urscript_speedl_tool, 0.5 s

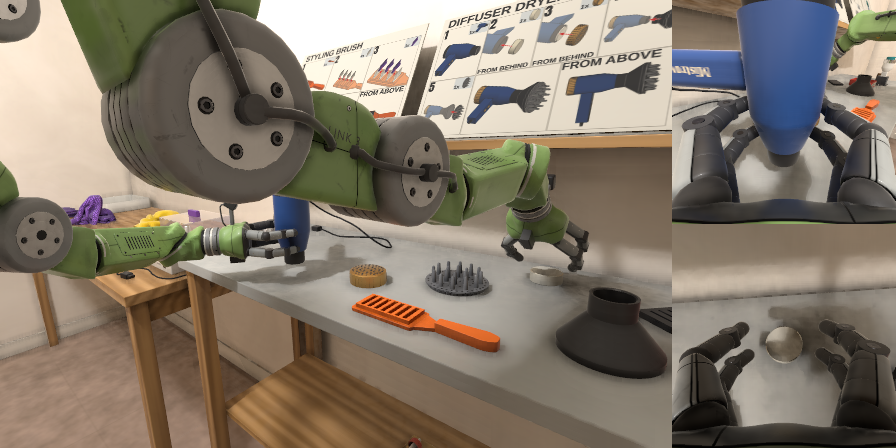R 397 232 682, 51 70 51, 70 0 -71, 77, tips 18 -46 147, 18 47 146, -18 47 147, -18 -46 146. L -103 200 768, 99 0 11, 11 0 -99, 68, tips 19 43 146, 18 -42 146, -18 -33 146, -18 35 146. Base. Camera 293, -1 22 97, 100 4 0

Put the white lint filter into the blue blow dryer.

speedl(in_tool([-0.014, 0.000, 0.059, 0.00, 0.02, 0.00]), a=5) # right
rq_move(116) # right
set_thumb([0.000, 0.003, 0.000]) # right
set_index([0.000, -0.011, 0.000]) # right
set_middle([0.000, -0.009, 0.000]) # right
set_ring([0.000, 0.009, 0.000]) # right
speedl(in_tool([0.000, 0.000, 0.000, 0.00, 0.00, 0.00]), a=5) # left
rq_move(146) # left
set_thumb([0.000, 0.000, 0.000]) # left
set_index([0.000, 0.000, 0.000]) # left
set_middle([0.000, 0.000, 0.000]) # left
set_ring([0.000, 0.000, 0.000]) # left
set_base([0.000, 0.000, 0.000])
